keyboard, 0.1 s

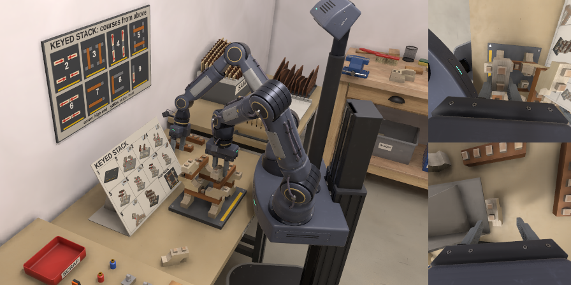R -104 1022 1617, -11 97 -22, 43 24 87, 75. L 77 903 1294, 0 100 0, -90 0 43, 29. Base. Camera 1105, 3 52 86, 100 -6 0

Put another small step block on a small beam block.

L> f1 x29
